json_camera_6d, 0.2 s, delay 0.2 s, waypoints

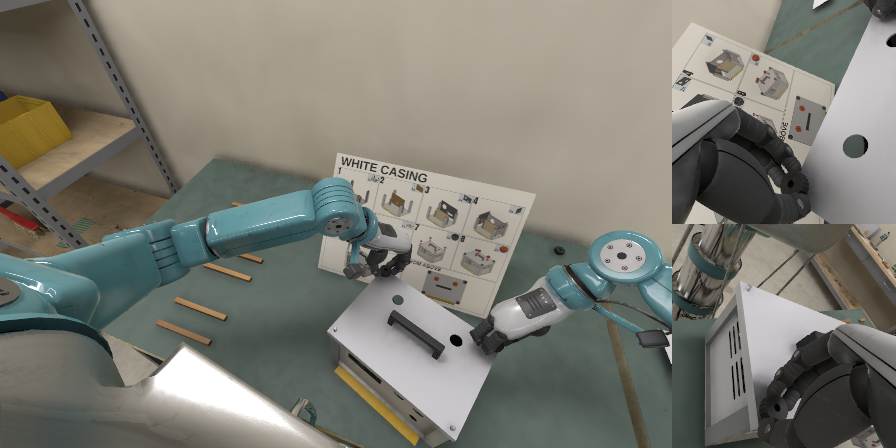R 272 200 505, 1 67 74, -99 13 -11, 16, tips 14 31 124, 24 62 124, 6 61 124. L 100 91 604, -1 67 74, -94 24 -23, 16, tips 15 -31 124, 23 -63 125, 6 -61 124. Base. Head 28 48. Camera 1514, 0 -67 -74
{"right": {"position": [0.272, 0.200, 0.505], "rotation": [0.166, 0.731, -0.662, -0.986, 0.128, -0.106], "gripper": 0.016, "thumb": [0.014, 0.031, 0.124], "index": [0.024, 0.062, 0.124], "middle": [0.006, 0.061, 0.124]}, "left": {"position": [0.100, 0.091, 0.604], "rotation": [0.334, 0.703, -0.628, -0.943, 0.241, -0.231], "gripper": 0.016, "thumb": [0.015, -0.031, 0.124], "index": [0.023, -0.063, 0.125], "middle": [0.006, -0.061, 0.124]}, "base": [0.000, 0.000, 0.000], "head": [0.492, 0.831]}

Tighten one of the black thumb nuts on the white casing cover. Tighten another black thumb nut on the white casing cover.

{"right": {"position": [0.272, 0.200, 0.505], "rotation": [-0.307, 0.702, -0.642, -0.952, -0.227, 0.207], "gripper": 0.001, "thumb": [0.019, 0.061, 0.111], "index": [0.022, 0.049, 0.120], "middle": [0.005, 0.049, 0.118]}, "left": {"position": [0.102, 0.092, 0.603], "rotation": [-0.134, 0.732, -0.668, -0.991, -0.103, 0.087], "gripper": 0.001, "thumb": [0.017, -0.050, 0.117], "index": [0.022, -0.054, 0.122], "middle": [0.006, -0.054, 0.121]}, "base": [0.000, 0.000, 0.000], "head": [0.491, 0.831]}
